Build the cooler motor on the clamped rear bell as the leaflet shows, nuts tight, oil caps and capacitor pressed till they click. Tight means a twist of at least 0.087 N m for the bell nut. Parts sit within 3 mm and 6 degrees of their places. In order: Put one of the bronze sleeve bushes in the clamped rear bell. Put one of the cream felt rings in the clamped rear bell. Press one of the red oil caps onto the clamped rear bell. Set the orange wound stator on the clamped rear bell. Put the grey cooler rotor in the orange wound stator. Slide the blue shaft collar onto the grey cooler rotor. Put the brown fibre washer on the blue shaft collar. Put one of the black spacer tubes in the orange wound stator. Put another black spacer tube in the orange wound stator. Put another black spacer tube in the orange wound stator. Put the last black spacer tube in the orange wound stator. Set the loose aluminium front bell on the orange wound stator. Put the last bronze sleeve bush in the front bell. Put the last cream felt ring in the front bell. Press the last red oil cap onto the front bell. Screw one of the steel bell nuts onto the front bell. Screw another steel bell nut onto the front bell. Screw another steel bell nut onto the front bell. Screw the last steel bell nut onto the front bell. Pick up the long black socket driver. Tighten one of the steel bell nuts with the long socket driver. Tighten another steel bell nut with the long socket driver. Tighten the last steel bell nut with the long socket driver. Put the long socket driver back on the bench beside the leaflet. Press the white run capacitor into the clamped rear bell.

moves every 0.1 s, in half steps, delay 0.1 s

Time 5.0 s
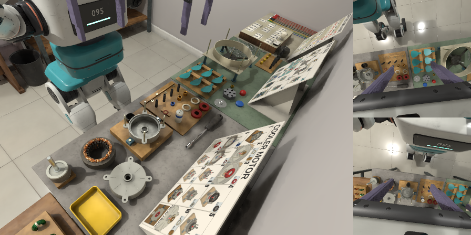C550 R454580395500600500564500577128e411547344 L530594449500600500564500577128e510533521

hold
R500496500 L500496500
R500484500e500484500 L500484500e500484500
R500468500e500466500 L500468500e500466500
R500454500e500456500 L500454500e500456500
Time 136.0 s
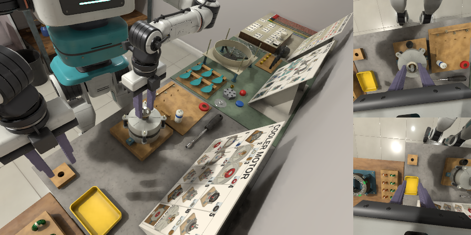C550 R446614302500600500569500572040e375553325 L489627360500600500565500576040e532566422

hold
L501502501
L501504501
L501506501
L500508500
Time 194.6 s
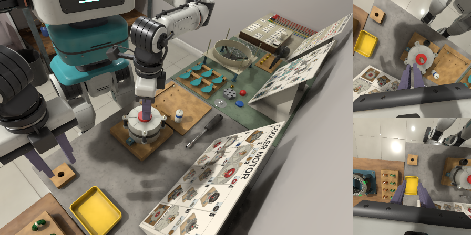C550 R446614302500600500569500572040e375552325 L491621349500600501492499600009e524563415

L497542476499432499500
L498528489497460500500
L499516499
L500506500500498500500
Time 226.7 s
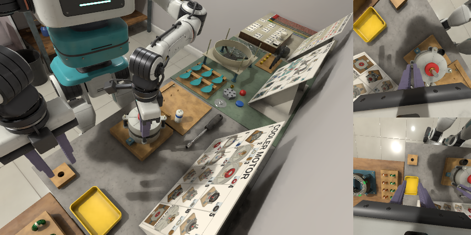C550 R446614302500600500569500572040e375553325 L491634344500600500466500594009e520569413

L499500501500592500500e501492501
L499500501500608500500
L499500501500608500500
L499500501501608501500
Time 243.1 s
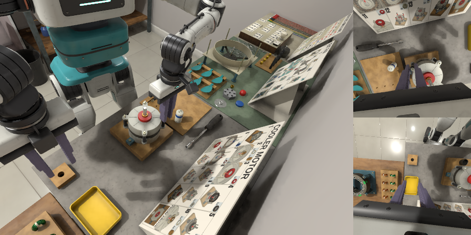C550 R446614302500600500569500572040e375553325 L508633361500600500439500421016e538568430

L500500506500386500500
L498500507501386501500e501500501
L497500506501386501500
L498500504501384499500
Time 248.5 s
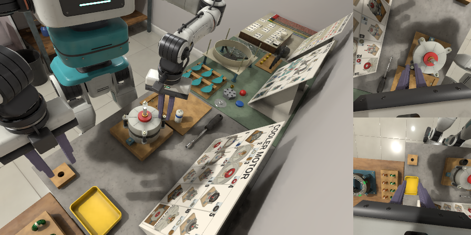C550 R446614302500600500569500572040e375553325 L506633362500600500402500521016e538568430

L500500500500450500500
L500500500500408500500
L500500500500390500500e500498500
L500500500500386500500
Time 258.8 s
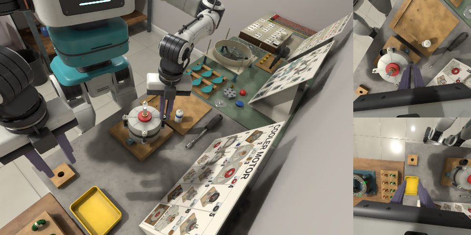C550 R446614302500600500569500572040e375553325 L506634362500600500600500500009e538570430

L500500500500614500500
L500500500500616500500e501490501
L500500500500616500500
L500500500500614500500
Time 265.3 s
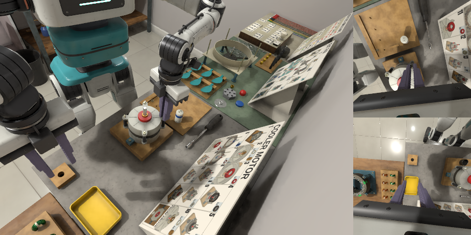C550 R446614302500600500569500572040e375553325 L506634362500600500565501424009e538569430

L500500500500614500500
L500500500500616500500
L500500500500616500500e501492501
L500500500499614501500
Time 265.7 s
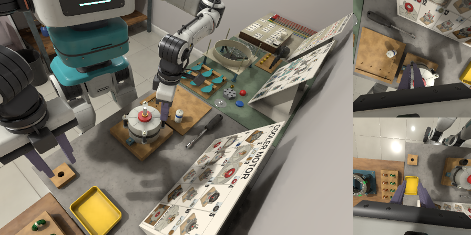C550 R446614302500600500569500572040e375553325 L506634362500600501472501404009e538569430

L500500500499614501500
L500500500500614500500
L500500500500614500500e500494500
L500500500500616500500
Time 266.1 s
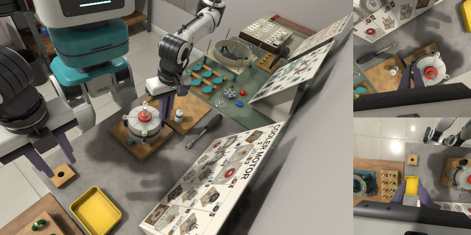C550 R446614302500600500569500572040e375553325 L506634362500600500409500459009e538568430

L500500500500608500514
L500500500500566500507
L500500500500522500500
hold
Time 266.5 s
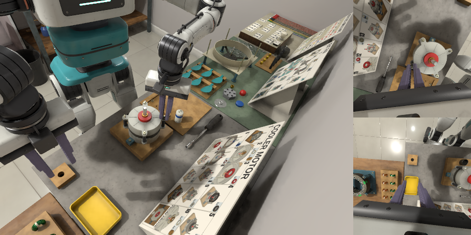C550 R446614302500600500569500572040e375553325 L506634362500600500402500519009e538568430

hold
hold
L500500500500492500500
L500500500500452500500
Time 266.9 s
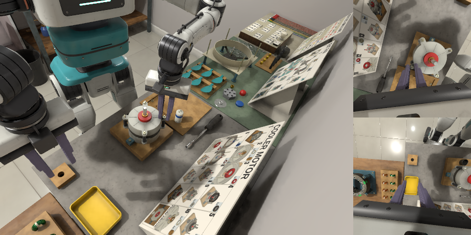C550 R446614302500600500569500572040e375553325 L506634362500600500402500520016e538568430

L500500500500408500500e500498500
L500500500500390500500
L500500500500386500500
L500500500500384500500e500502500
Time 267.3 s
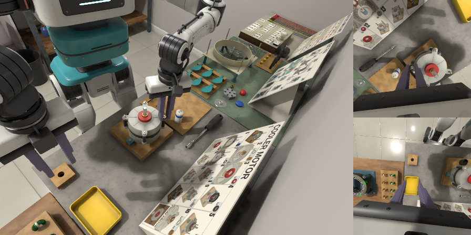C550 R446614302500600500569500572040e375553325 L506634362500600500411500454016e538568430

L500500500500384500500
L500500500500386500500e501496501
L500502500500386500500
L500500500500386500500
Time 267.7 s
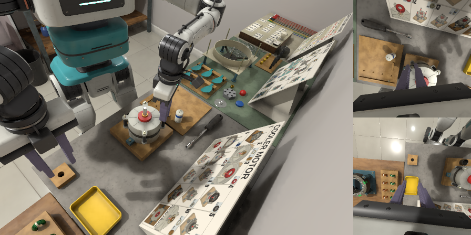C550 R446614302500600500569500572040e375553325 L506634362500600500468500405016e538568430

L500500500500386500500
L500500500501384499500
L499500501501384499500e499498499
L500500500500386500500
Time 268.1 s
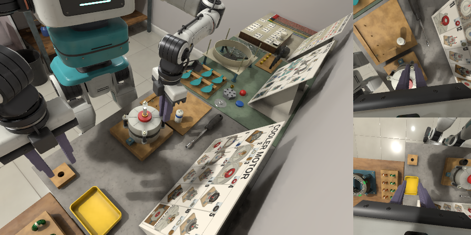C550 R446614302500600500569500572040e375553325 L506634362500600500561500421016e538570430

L500500500500386500500
L500500500501384501500e499504499
L500500500500384500500
L500500500500386500500
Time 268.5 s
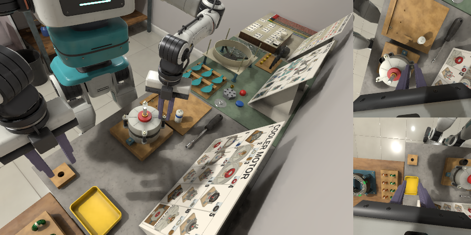C550 R446614302500600500569500572040e375553325 L506634362500600500600500496016e538570430

L500500500500386500500e500502500
L500500500500386500500
L500500500500386500500
L500500500500384500500e500500500
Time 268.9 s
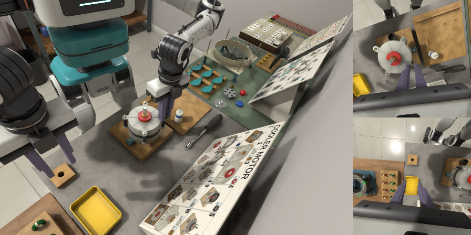C550 R446614302500600500569500572040e375553325 L506634362500600500568500574016e538571430

L500500500500384500500
L500500500500386500500
L500502500500394500484
L500500500500434500500
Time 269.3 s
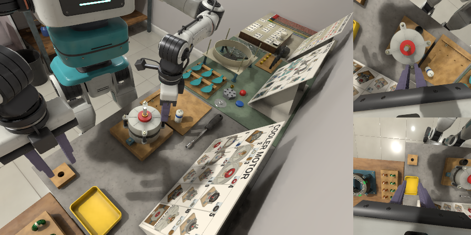C550 R446614302500600500569500572040e375553325 L506634362500600500488500599016e538572430

L500500500500476500500
L500500500
hold
hold
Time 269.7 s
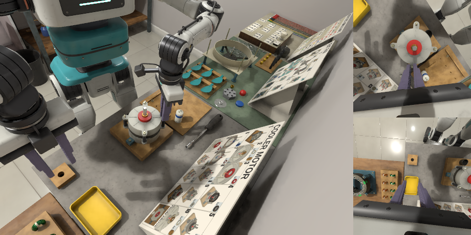C550 R446614302500600500569500572040e375553325 L506634362500600500468500595009e538572430

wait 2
L500500500500546500500e503490503
L500500500500592500500
L500500500500608500500
L500500500500608500500
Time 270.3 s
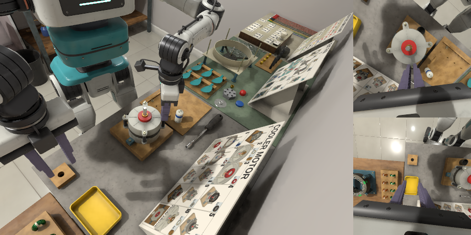C550 R446614302500600500569500572040e375553325 L506634362500600500502500600009e538571430

L500500500500608500500
L500500500500608500500e501494501
L500500500500608500500
L500500500500608500500
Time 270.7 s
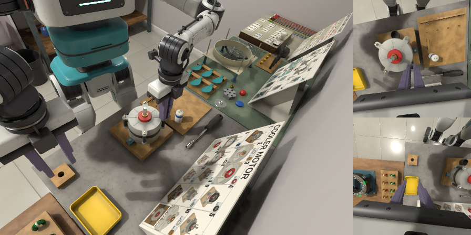C550 R446614302500600500569500572040e375553325 L506634362500600500575500567009e538571430

L500500500500608500500e501492501
L500500500500606500500
L500500500500608500500
L500500500500608500500
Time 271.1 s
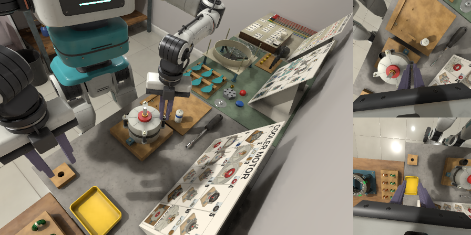C550 R446614302500600500569500572040e375553325 L506634362500600500600500491009e538570430

L500500500500608500500e501492501
L500500500500608500500
L500500500500608500500
L500500500500608500500
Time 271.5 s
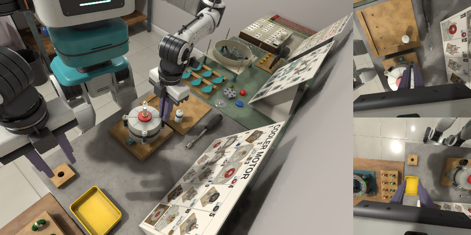C550 R446614302500600500569500572040e375553325 L506634362500600500561500421009e538569430

L500500500500608500500
L500500500500608500500e500496500
L500500500500608500500
L500500500500608500500
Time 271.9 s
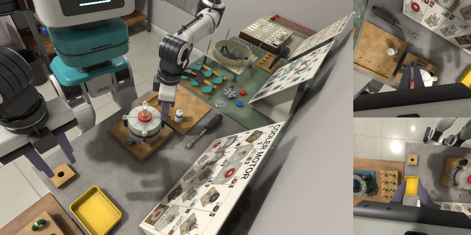C550 R446614302500600500569500572040e375553325 L506634362500600500484501401009e538569430

L500500500500608500500e501494501
L500500500500608500500
L500500500500608500500
L500500500500600500500
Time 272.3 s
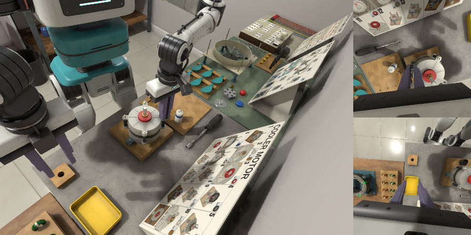C550 R446614302500600500569500572040e375553325 L506634362501600500423501436009e538568430

L500500500500562500500
hold
hold
L500500500500500500500
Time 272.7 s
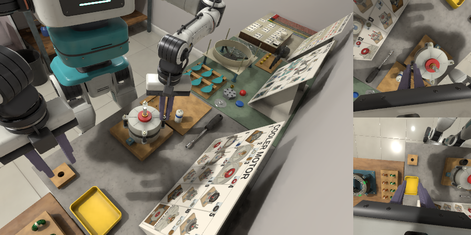C550 R446614302500600500569500572040e375553325 L506634362501600500401501489009e538568430

hold
L500500500500500500514
L500500500500500500509
hold
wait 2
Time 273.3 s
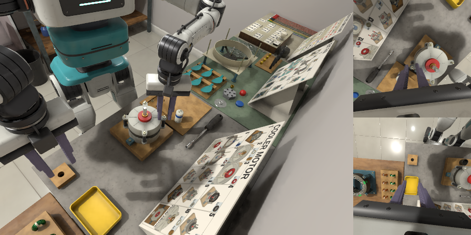C550 R446614302500600500569500572040e375553325 L506634362501600500401501489023e538568430

hold
L500496500
L500484500
L500470503500498500504e503480503
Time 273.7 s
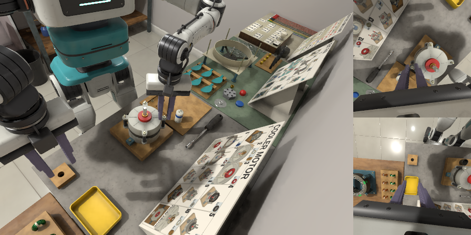C550 R446614302500600500569500572040e375553325 L506634362501600500401501489018e538568430

L497466514500492500500e508478509
L492474529500486500500e512488516
L486494553501478501500e524500535
L483512573501472501500e529502544
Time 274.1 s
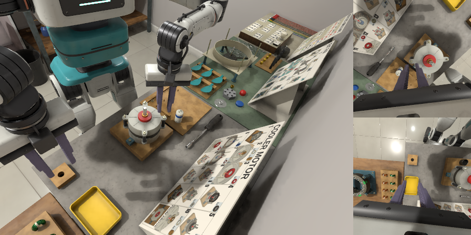C550 R446614302500600500569500572040e375553325 L505628366501600500402501482022e540565432

L478528583500468500500e528512548
L477536584500468500500
L478544583501466501500
L480550578501466501500
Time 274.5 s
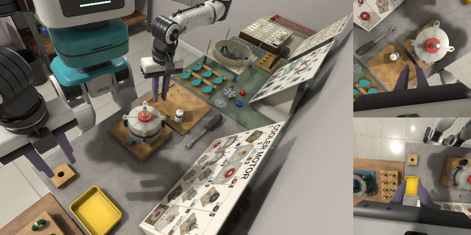C550 R446614302500600500569500572040e375553325 L500634384501600499409500459022e546567442

L480554576503466500500
L480556573503468500500
L483558559501470501500
L488560541501474501500
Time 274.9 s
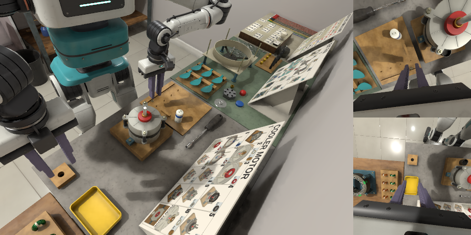C550 R446614302500600500569500572040e375553325 L496646401501600500422500437022e549574452

L495554521500484500500
L498542507
L500522500
L500508500
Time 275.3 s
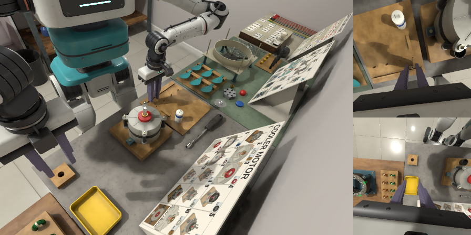C550 R446614302500600500569500572040e375553325 L495656405500600500429500430022e549580456

hold
hold
L501512499501500501500
L501524499
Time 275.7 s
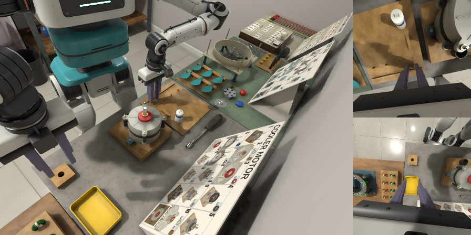C550 R446614302500600500569500572040e375553325 L495657405500600500429500430022e549581456

L500520500
L500508500500500500478
hold
hold
hold
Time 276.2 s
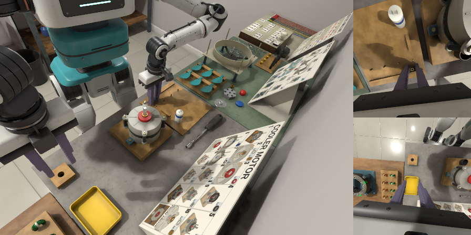C550 R446614302500600500569500572040e375553325 L495661404500600500429500430022e549583456

hold
hold
L500498500
L500488500
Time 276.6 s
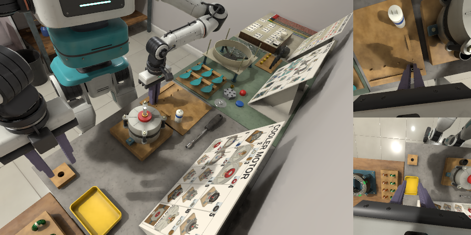C550 R446614302500600500569500572040e375553325 L495661404500600500429500430009e549583456

L500474500
L500462500
L499454499500492500500
L497452494501460499500e500476489
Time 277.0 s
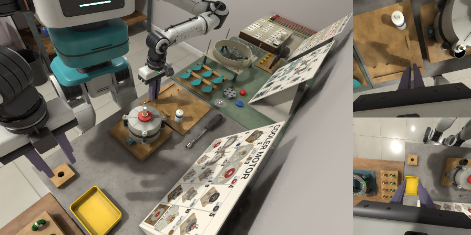C550 R446614302500600500569500572040e375553325 L495655404500600500429500430009e550580456

L493456487501426499500e499482484
L490460480500412500500e493486474
L486462472500410500500
L484464471501408501500
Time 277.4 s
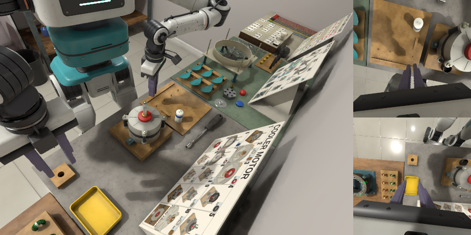C550 R446614302500600500569500572040e375553325 L493645401500600500476500403009e549576452

L483466470500408500500
L483468467500408500500
L482470465500408500500
L482470465500408500500
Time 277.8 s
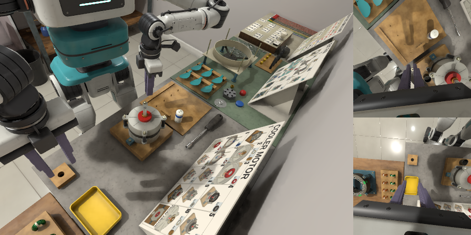C550 R446614302500600500569500572040e375553325 L489637394500600500545500411009e546575445

L483470467500408500500
L482472465500408500500e480486464
L480476464500408500500e480480464
L478480461499408501500e479484465
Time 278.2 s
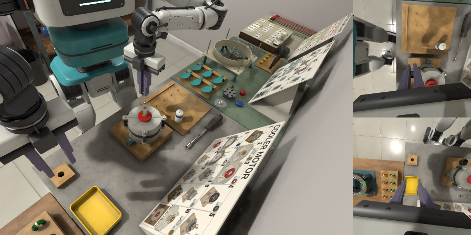C550 R446614302500600500569500572040e375553325 L486631387500600500588500452009e542573436

L479482459499410501500e476492465
L478486458500410500500
L478490458500408500500
L478492458499408499500
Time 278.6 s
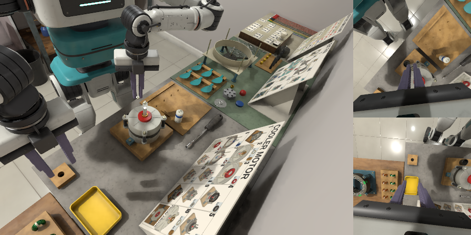C550 R446614302500600500569500572040e375553325 L480627377500600500596500528009e537570428

L478494458499408499500
L476494457499408501500
L476496457499408501500
L476500457500408500500
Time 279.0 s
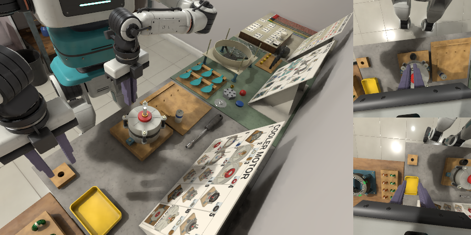C550 R446614302500600500569500572040e375553325 L475626368500600500555500584009e530570420

L478504458499408499500e466496472
L482514465497412500500e471502478
L487522474497422500500e479512486
L492520486499452501500e488512492
